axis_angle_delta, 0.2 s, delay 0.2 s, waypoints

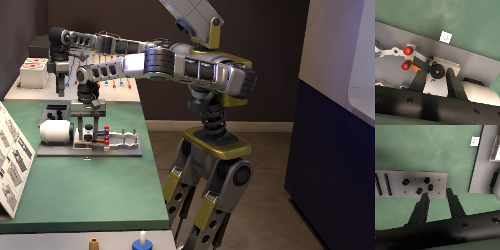R 440 -340 1032, 0 0 -100, 15 99 0, 35. L 446 -55 959, 0 0 -100, 94 -33 0, 36. Base. Camera 1033 1367 1547, -54 -78 -33, -83 55 7

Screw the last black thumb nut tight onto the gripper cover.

left position: 0.1 0.0 0.0; rotation: 0.00 0.00 -1.00 46.3; gripper: 1.5
base: 0.0 0.0 0.0
